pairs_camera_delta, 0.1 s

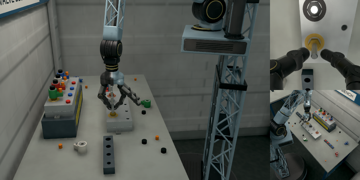R -110 67 1262, -1 92 39, 100 -2 6, 20, tips 0 -23 175, 30 125 157, 0 21 178, -30 124 157. Base. Camera 684, 1 -92 -39

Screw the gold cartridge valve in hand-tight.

position x=-1 y=+0 z=+0 rotation rx=+0.3 ry=-19.4 rz=-8.3 grip=-4 thumb thumb_x=+0 thumb_y=+3 thumb_z=+0 index index_x=+0 index_y=+0 index_z=+0 middle middle_x=+0 middle_y=-4 middle_z=+0 ring ring_x=+0 ring_y=+0 ring_z=+1 | base forward=+0 left=+0 turn_left=+0.0
